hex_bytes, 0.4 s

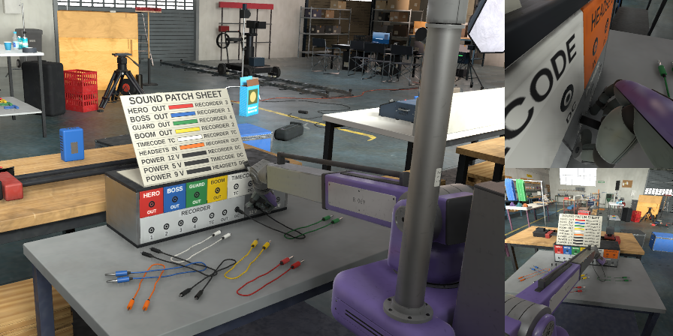R 36 708 1901, -47 83 29, 76 22 61, 9, tips 17 27 104, 17 69 106, 6 34 82, -8 30 74, -18 31 65. Base. Camera 751, 1 28 96, 100 -4 0

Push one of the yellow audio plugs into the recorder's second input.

7F27D2702800800800E738008008008008008008077FE8047F18138267FA80D844800800800
